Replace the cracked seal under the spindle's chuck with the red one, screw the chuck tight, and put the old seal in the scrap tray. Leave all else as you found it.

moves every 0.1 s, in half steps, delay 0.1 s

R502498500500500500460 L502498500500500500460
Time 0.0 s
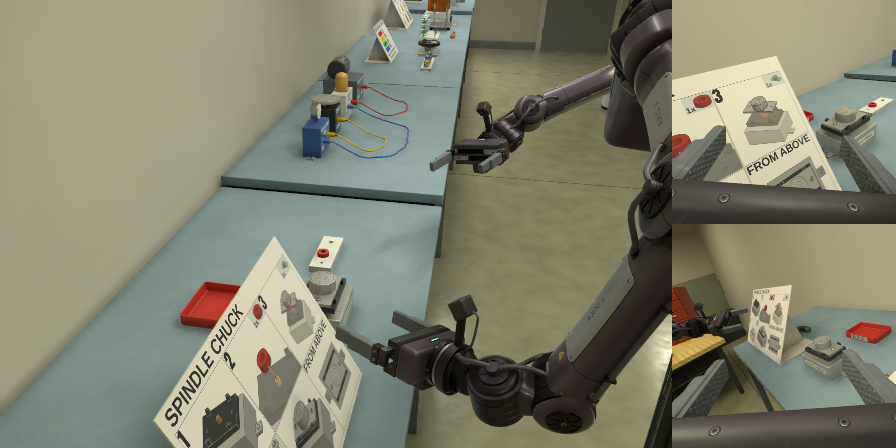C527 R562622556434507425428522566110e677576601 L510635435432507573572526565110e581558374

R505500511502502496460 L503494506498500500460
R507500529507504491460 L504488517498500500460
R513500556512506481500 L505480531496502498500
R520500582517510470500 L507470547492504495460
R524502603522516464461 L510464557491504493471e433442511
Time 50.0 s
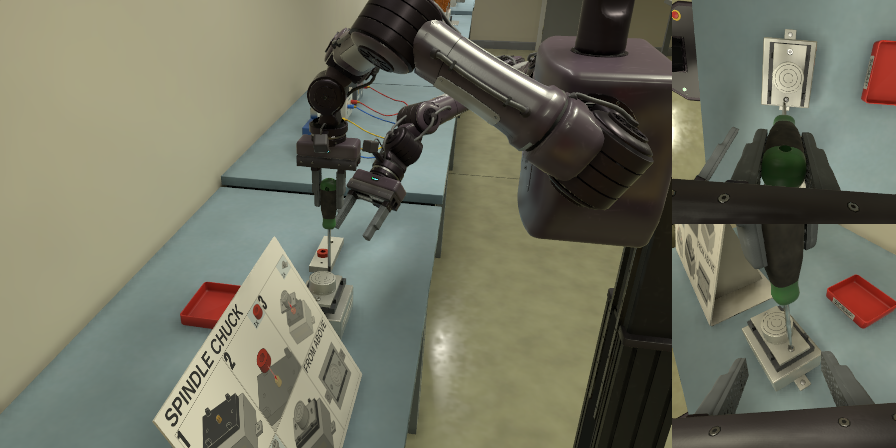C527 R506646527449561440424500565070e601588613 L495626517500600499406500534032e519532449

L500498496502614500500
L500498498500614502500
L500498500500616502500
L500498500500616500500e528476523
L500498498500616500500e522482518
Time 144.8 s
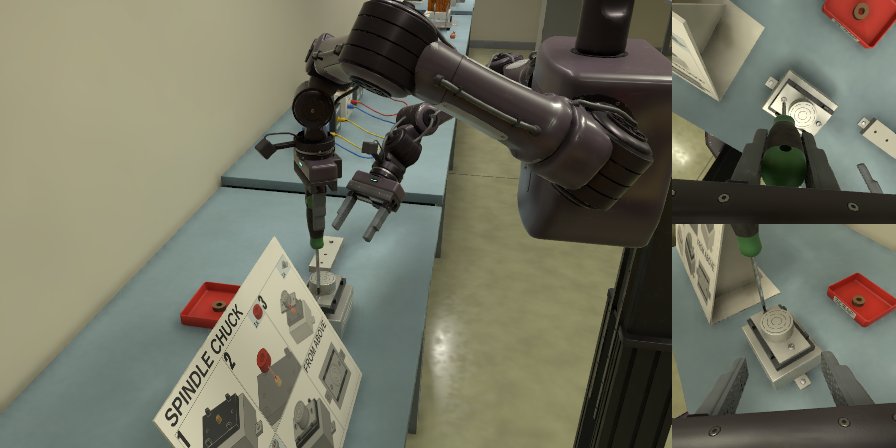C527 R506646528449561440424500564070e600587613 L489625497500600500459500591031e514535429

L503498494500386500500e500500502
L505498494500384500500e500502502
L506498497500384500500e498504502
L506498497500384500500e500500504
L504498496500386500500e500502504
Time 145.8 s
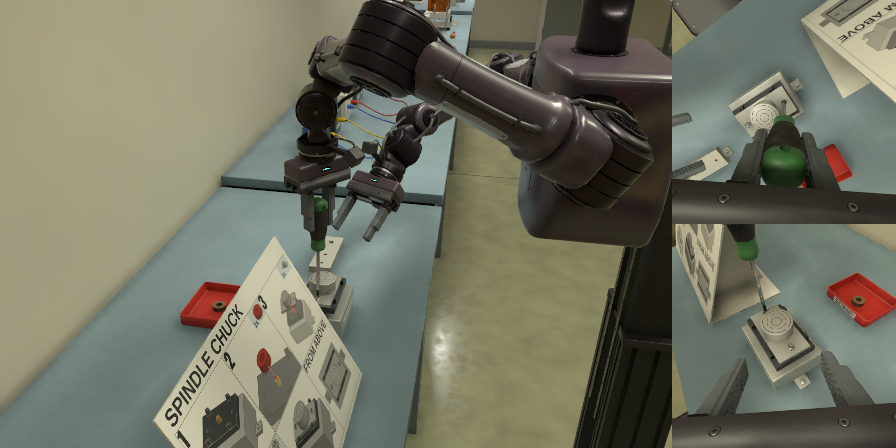C527 R505646528449562440424500564070e600587613 L491627497500600500424500435031e514535429

L502504496
hold
hold
L500504496500548500500
L500504496500596500500e511480511
L500504498500614500500
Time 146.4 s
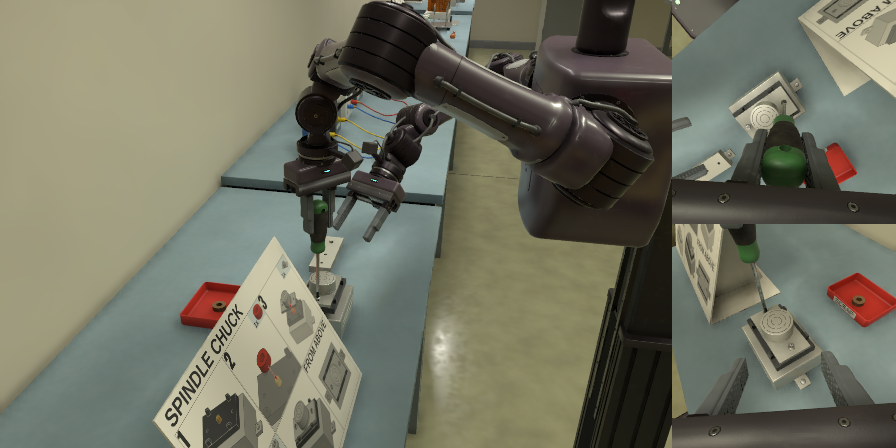C527 R506646527449562440424500564070e600587613 L490627496500600500415500447031e514535429

L500504498500616500500e514476518
L500504500500614500500
L500504500500614500500
L502504500500616498500e516476520
L502504500500616498500
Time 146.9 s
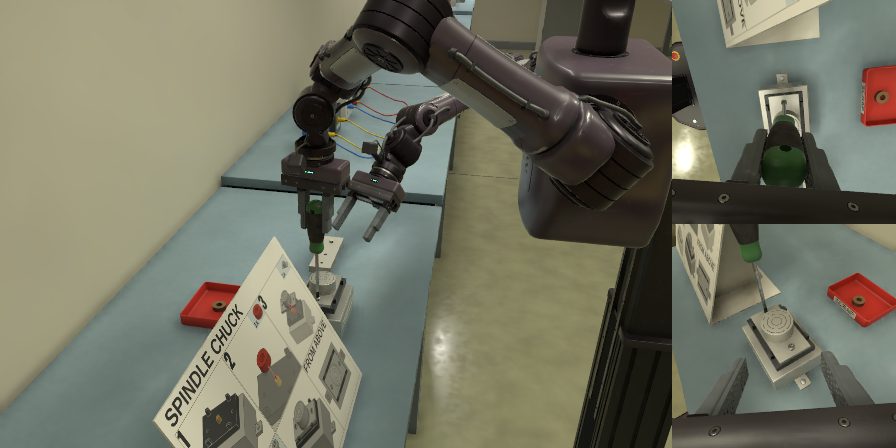C527 R506646527449562440424500564070e600587613 L489627496499600499413500550031e518528432

L504504500500616500500e507492513
L504504500500616498500e498506504
L504504500500616498500
L506504501500614498500e499500506
L506504501500614498500e492508501
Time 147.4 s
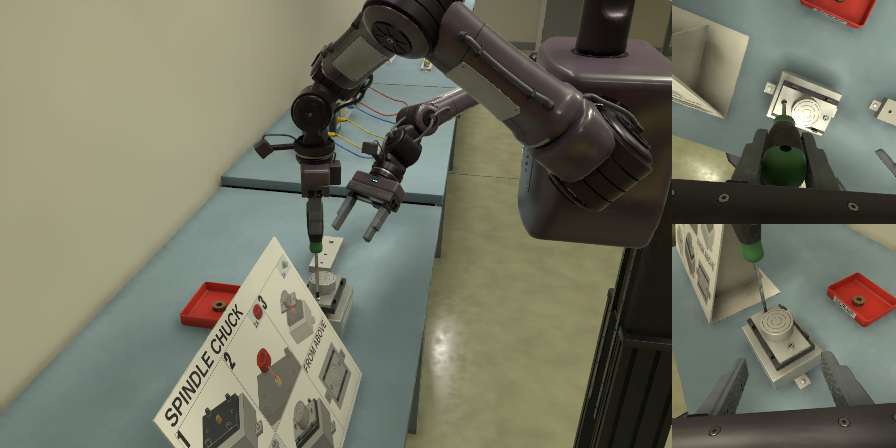C527 R505646527449562440424500564070e600587613 L489628497499600499505501600031e522524435

L506504499500616498500e496506504
L506504499500616496500e498504504
L508504499500616498500e496506504
L508504497500614498500e499502506
L508504497500614498500e499502506
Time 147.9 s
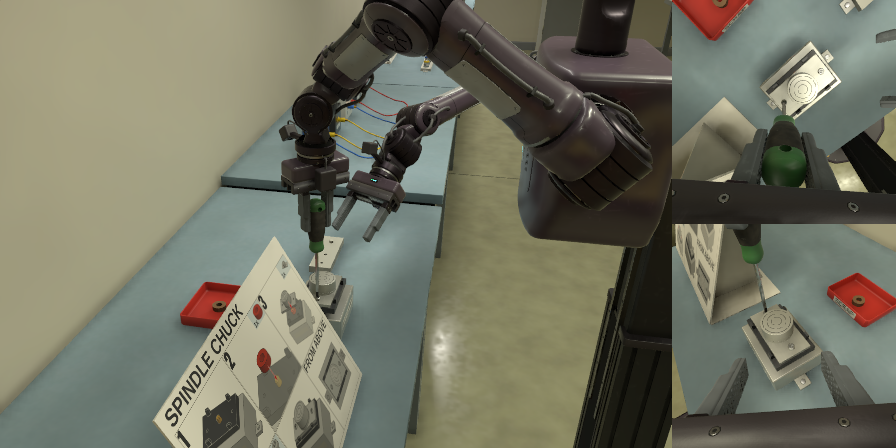C527 R505646527449562440424500564070e600587613 L490628498499600500591501542031e521524435

L509504495498616498500e496506504
L507504495498616498500e495506506
L507504495498614498500e497502506
L507502495498606498500e496506504
L505494494498568498500
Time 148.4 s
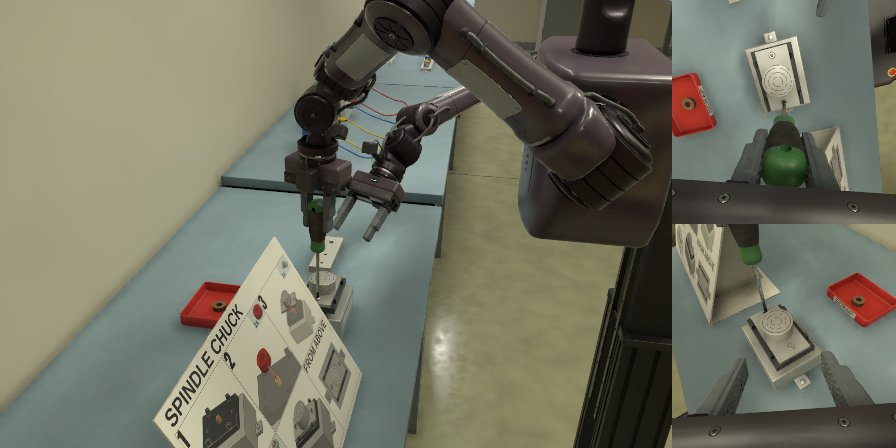C527 R505646528449562440424500564070e600587613 L490628498499600500579501439031e522523435

L503486494500516498500
L502486496500454498500
L502492500500408500500
L500498500500390500500
L498498500500384500500
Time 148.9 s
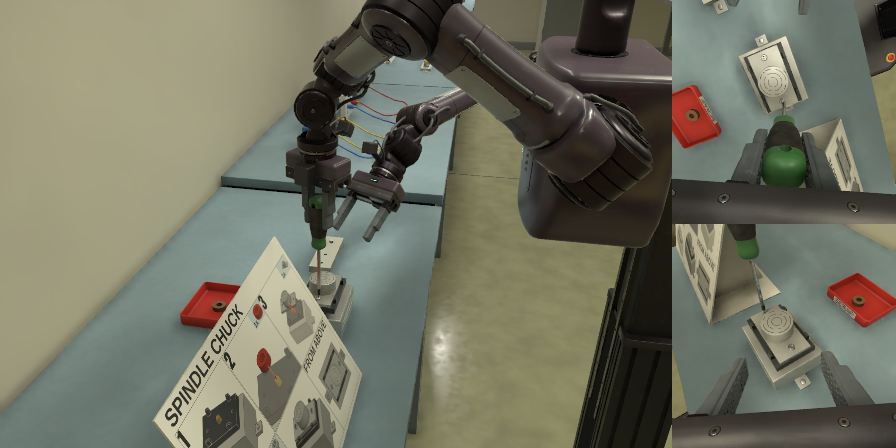C527 R506646527449562440424500564070e600587613 L491626498500600500584500445031e520526433

L498498498500384500500
L498498498500384500500
L500500496500384500500e488520501
L500500496500386500500
L500498496500386502500e490520499
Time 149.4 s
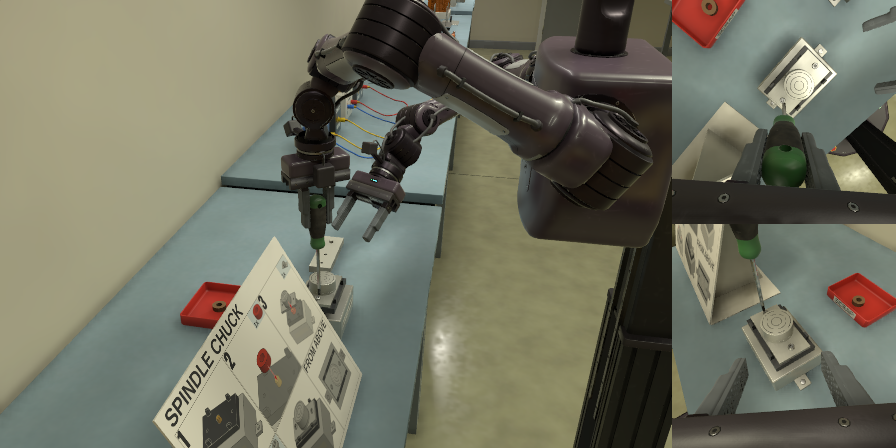C527 R505646527449562440424500564070e600587613 L490626498500600500586500552031e515533430

L499498494500384500500e496508504
L501498494500384500500e498504502
L503498494500384500500e498504502
L503498494500384500500e500500502
L503498494500384500500e500500502
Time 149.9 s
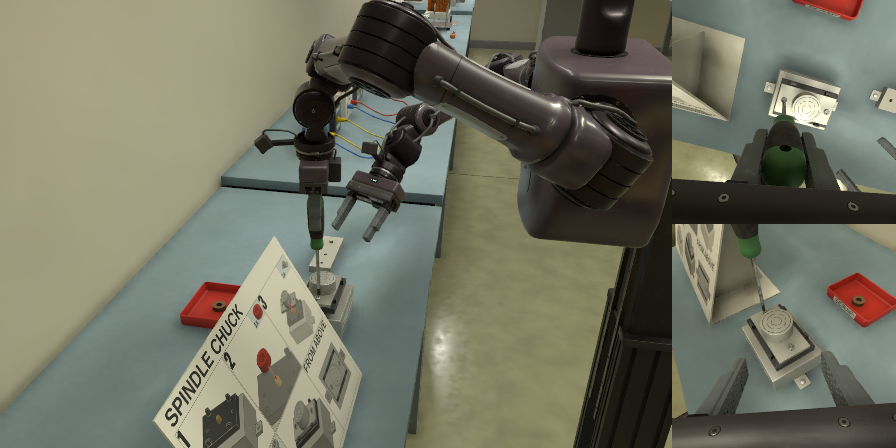C527 R505646527449562440424500564070e600587613 L489626497500600500491500600031e514535429

L505500494500384500500e502498504
L505498494500384500500e498504502
L504498496500386500500e498502502
L504498496500384500500e498504502
L504498496500384500500e502498504
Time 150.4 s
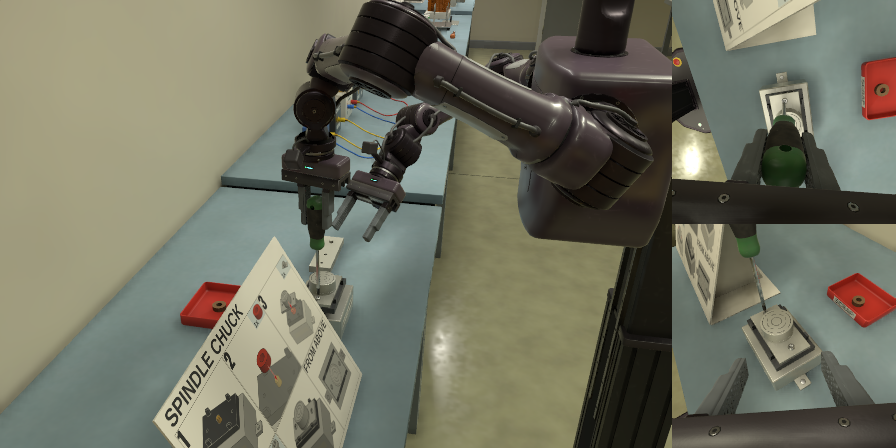C527 R505646527449562440424500564070e600587613 L490626496500600500407500536031e514535428

L504498496500386500500
L506498499500400500500e500500502
L504502498502418500500e502496504
L504508498502452500500
L502514496500484500500
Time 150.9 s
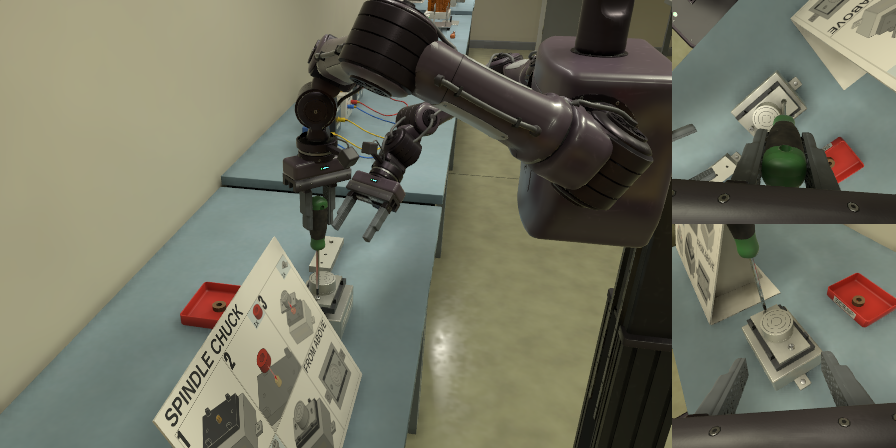C527 R505646527449562440424500564070e600587613 L490626496500600500419500441031e514535428

L500510498500498500500
L502504498
hold
hold
L500504496500548500500
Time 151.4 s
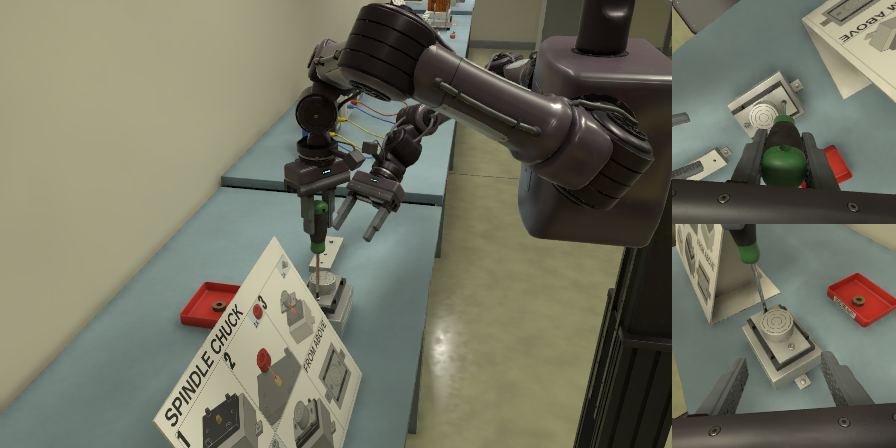C527 R506646527449562440424500564070e600587613 L490628496500600500424500435031e514536429

L500504496500596500500e509482511
L500504496500614500500
L500504498500616500500e515476516
L500504500500614500500
L500504500500614498500
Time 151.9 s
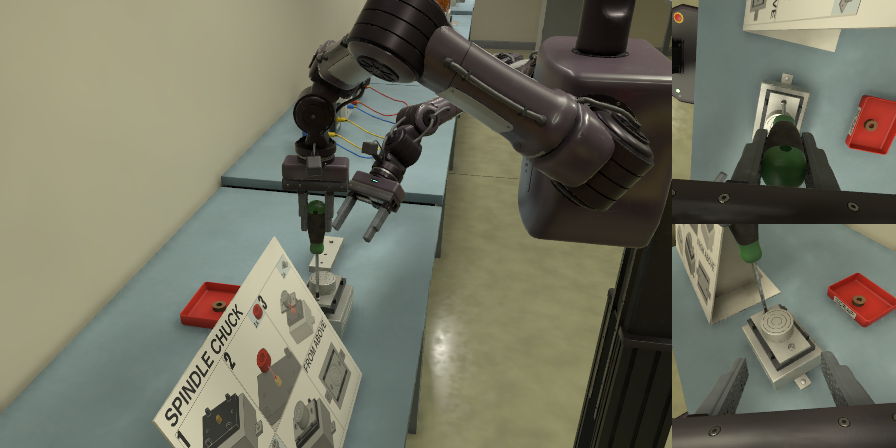C527 R506646527449562440424500564070e600587613 L490628496500600500402500520031e517531430

L502504500500616498500e516476520
L502504500502616498500
L504504500502616498500e507490513
L504504500500616500500e499502508
L506504501500614498500e497504506
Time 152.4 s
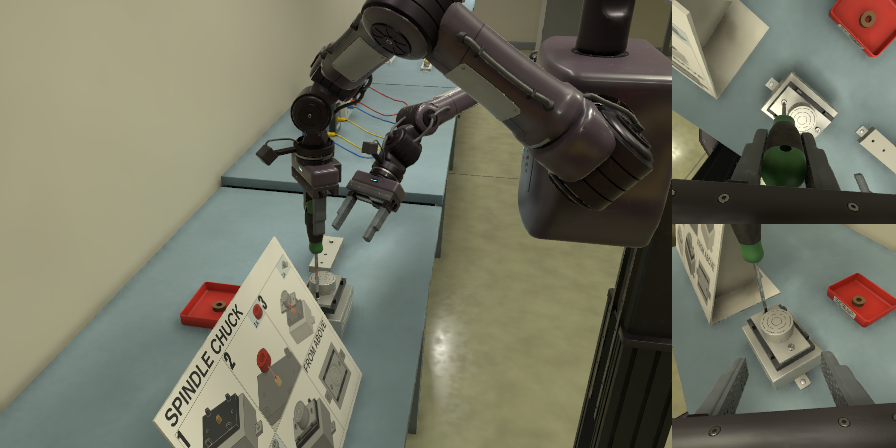C527 R506646527449562440424500564070e600587613 L489628497499600500473500596031e521525435

L506504501500614498500e498504504
L506504499500616498500e497502506
L506504499500616498500e499502506
L508504499500614498500e498504504
L508504499500614498500e496506504
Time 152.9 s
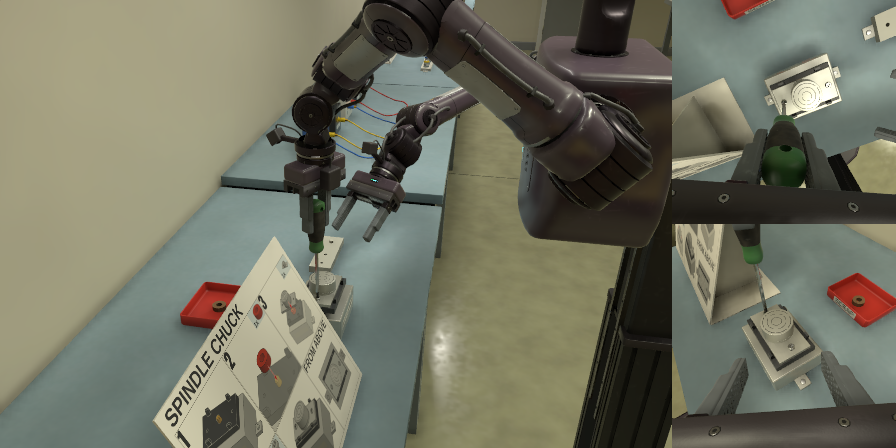C527 R506646527449562440424500564070e600587613 L489628498499600500572501569031e521524435

L506504497500616498500e497504506
L506504497498616498500e498504504
L509504495498614498500e497504506
L507504495498614498500e499500506
L507504493498616498500e498504504
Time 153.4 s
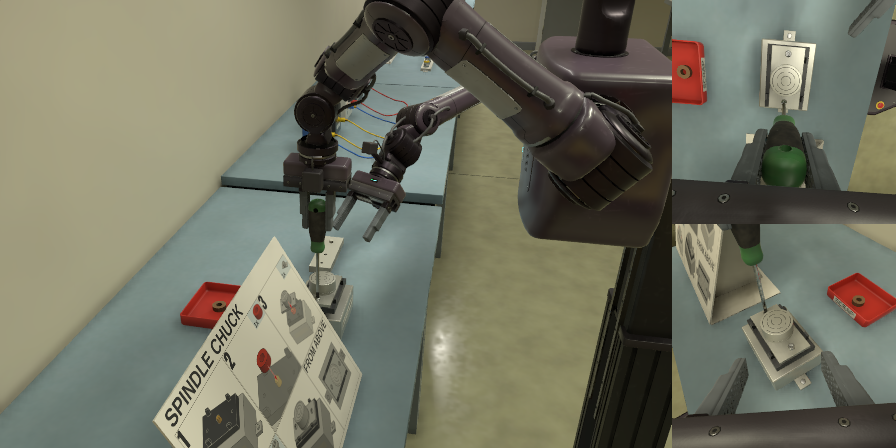C527 R505646528449562440424500564070e600587613 L490628498499600500595501468031e522524435

L507502493498608498500e503498508
L505494494498566498500
L504486496498516498500
L502486496498456498500
L500492500500406500500
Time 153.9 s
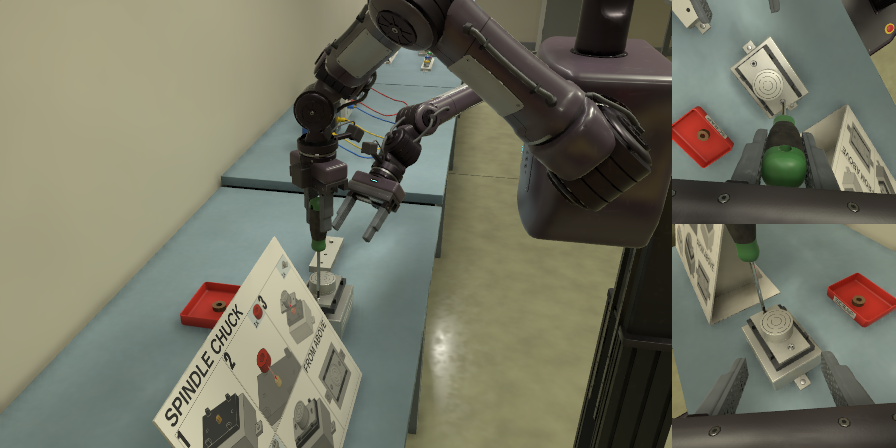C527 R505646527449562440424500564070e600587613 L491626497500600500564500423031e523522435

L500498500500388502500
L498498498500386502500
L498498498502384500500
L498498498502384500500
L498498496500384500500e486522499
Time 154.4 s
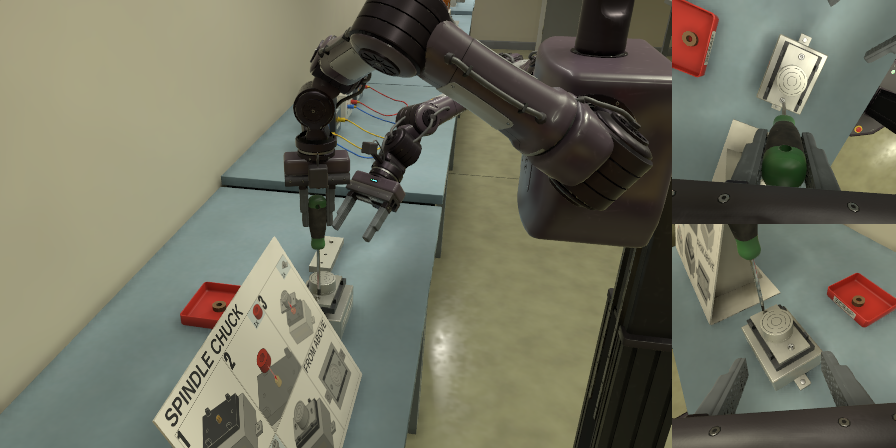C527 R505646527449562440424500564070e600587613 L490626498500600500598500520031e518529431

L500498496500384500500e492514501
L500500496500384500500
L500500496500384500500
L501498494500386500500e496508502
L501498494500386500500e500500504
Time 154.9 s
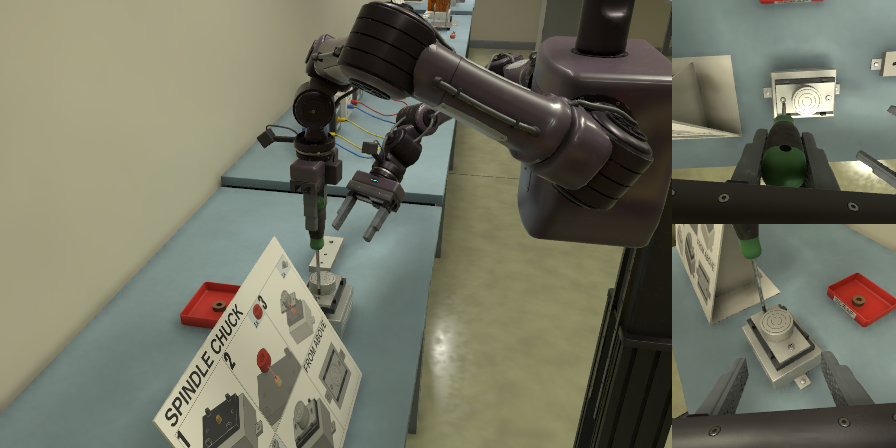C527 R505646528449562440424500564070e600587613 L489626497500600500524500597031e514536429

L503498494500384500500e500500504
L505498494500384500500e500502502
L505498494500384500500e500500502
L505500494500384500500e500498504
L505498494500384500500e498502502
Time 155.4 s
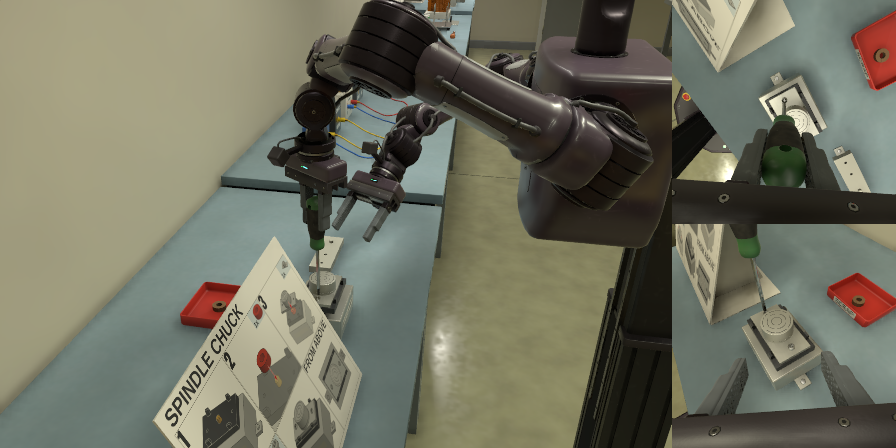C527 R505646527449561440424500564070e600587613 L490626497500600500423500564031e514535429

L504498496500384500500e500502502
L504498496500384500500e498504502
L504498496500388500500e502498504
L504500498500398500500e500500504
L506500499500416500500
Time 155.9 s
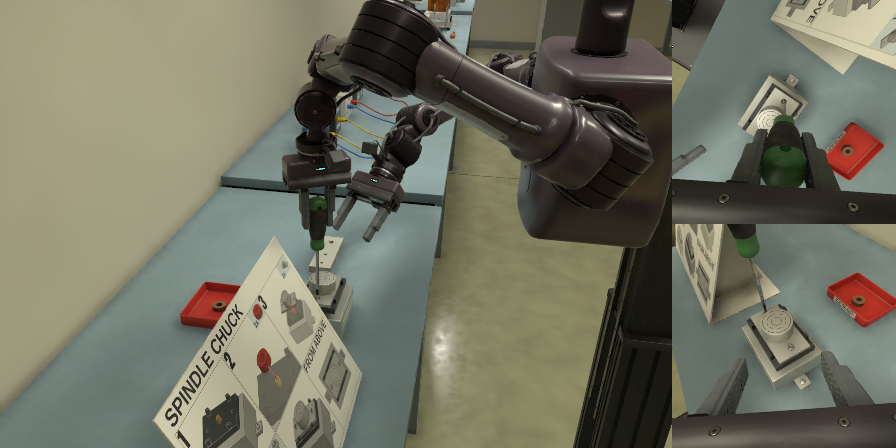C527 R505647527449562440424500564070e600587613 L490626496500600500408500461031e514535428

L504508498502452500500
L502516498
L502510496500498500500
hold
hold
L500504496500550498500e505490511
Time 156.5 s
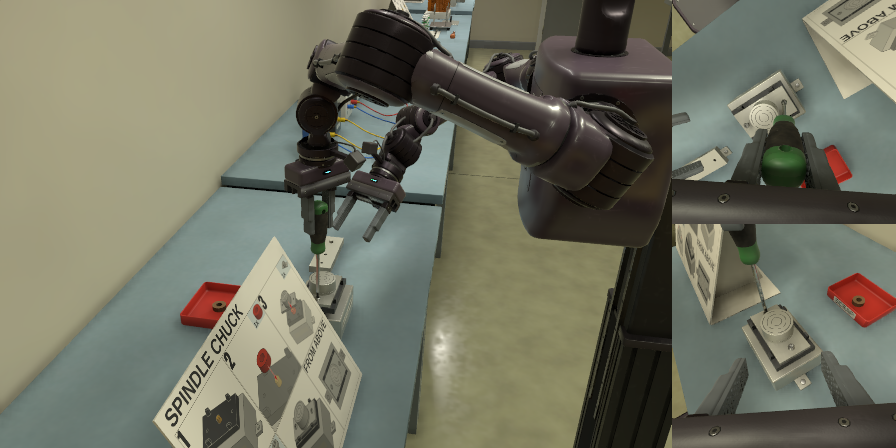C527 R505646527449562440424500564070e600587613 L491628496499600500424500435031e513538428

L498504496500598498500
L500504498500612500500
L500504498500614500500e512476517
L500504500500616500500
L502504500500616500500
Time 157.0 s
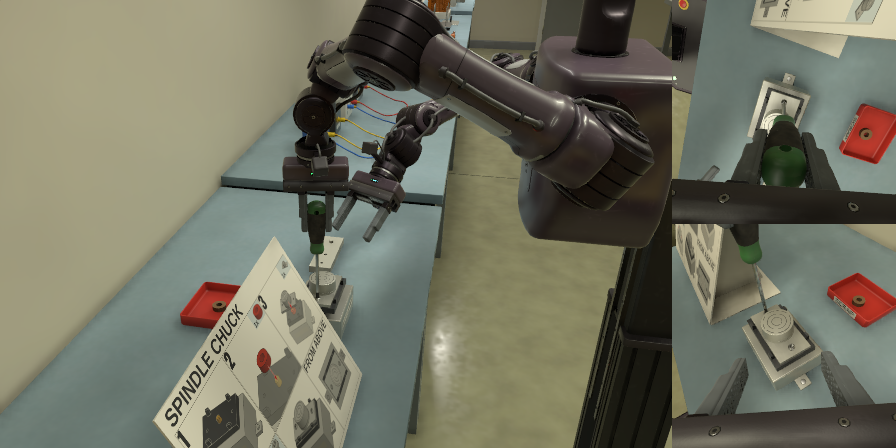C527 R505646527449562440424500564070e600587613 L490628496500600500400500509031e516532430

L502504500500616500500e516476518
L502504500502614498500
L502504500502614498500
L504504502500616500500e507490515
L506504503500616500500e499502508
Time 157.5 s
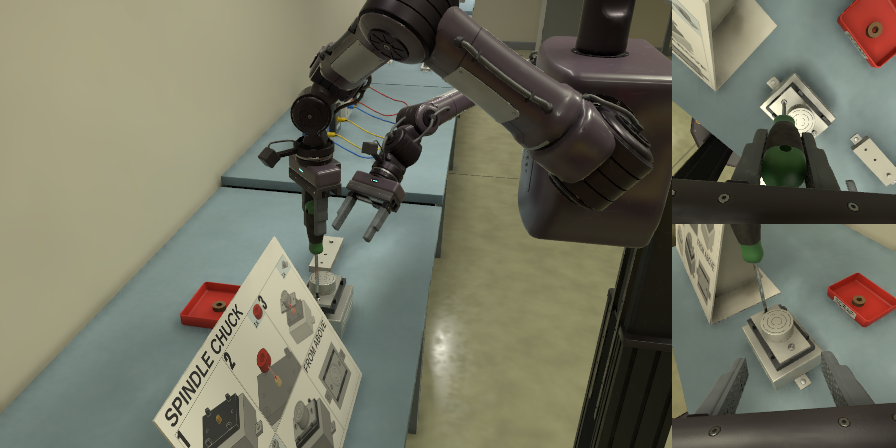C527 R505646527449562440424500564070e600587613 L489628497500600500462500592031e520525434

L506504501500616498500e498504504
L504504500502614496500e498504504
L506504499500614496500e496506502
L508504499500616498500
L508504499500616498500e500500504
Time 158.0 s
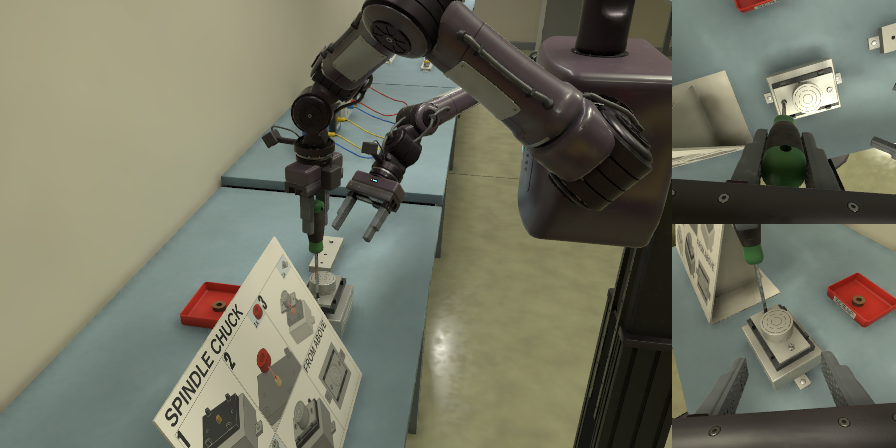C527 R505646527449562440424500564070e600587613 L489628498499600500564501577031e521525436

L508504497500614498500e494508499
L506504497500614498500e496506502
L507504495500616496500e498504504
L507504495498616498500e496506504
L507504495498614498500e496506504
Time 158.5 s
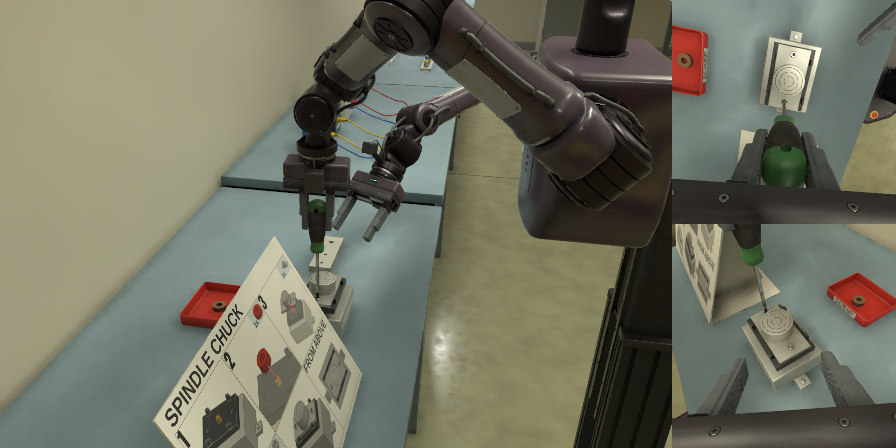C527 R506646527449562440424500564070e600587613 L490628498499600500597501478031e522524435

L507502495498606498500e498502504
L505494494500566498500
L504486496500516498500
L502484498498456498500
L500492500498406500500
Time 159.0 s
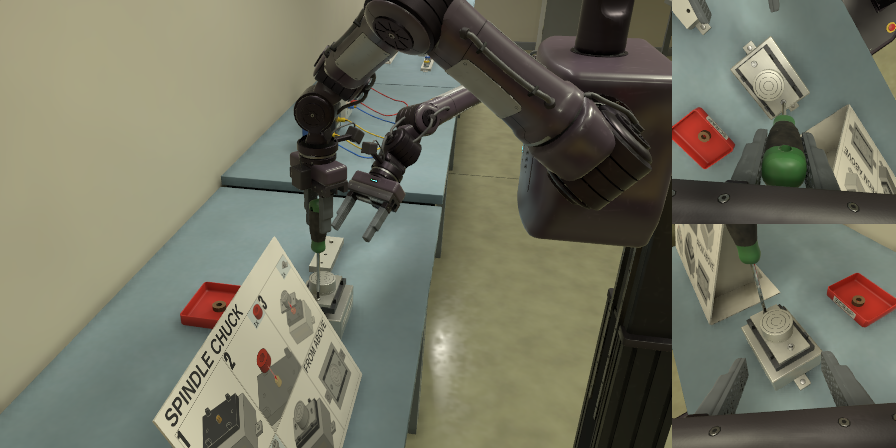C527 R505646527449562440424500564070e600587613 L491627497500600500560500420031e522523435

L500498500500388500500
L498500498500386502500
L498498498500384502500
L500498498502384500500
L500498496500386500500e490518497
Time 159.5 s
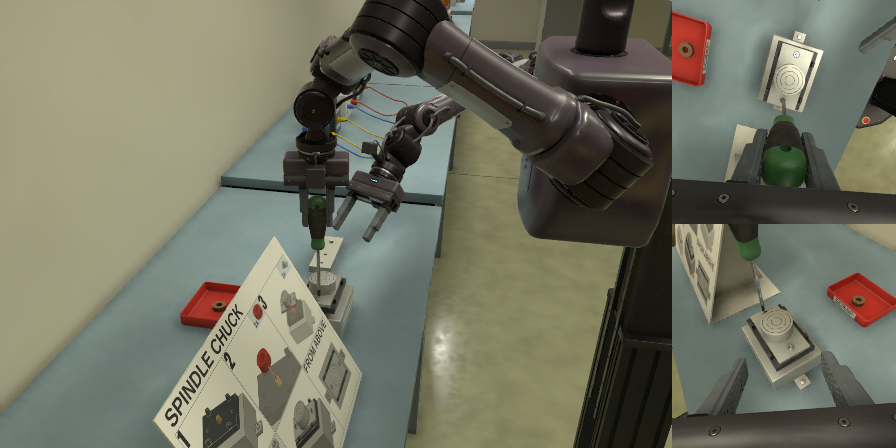C527 R505646527449562440424500564070e600587613 L490626498500600500600500510031e517530432

L498500496500384500500
L500498496500384502500
L501498494500386500500e494512499
L501498494500384500500e498502502
L503498494500384500500e502496504
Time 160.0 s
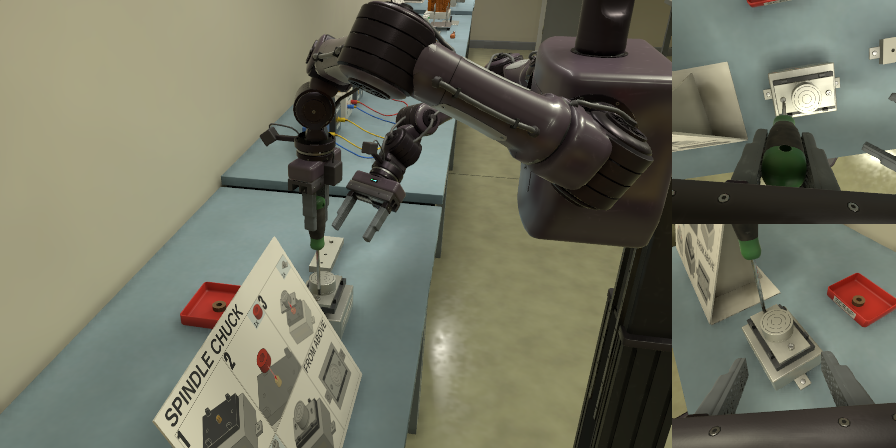C527 R505646527449562440424500564070e600587613 L489626497500600500535500594031e514535429

L503500494500384500500
L503498494500384500500e498504502
L503498494500384500500e500500502
L504498496500386500500e502496502
L505500494500384500500e502498502
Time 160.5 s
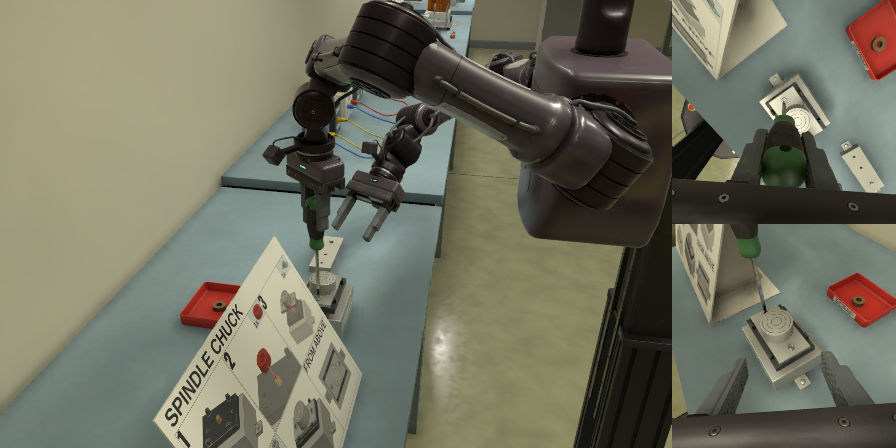C527 R505646527449562440424500564070e600587613 L489626497500600500431500572031e514536429

L504498496500384500500e500500502
L504498496500384500500e498504502
L504498496500386500500e498504502
L504500496500398500500e500502504
L504500498500418500500e501496506
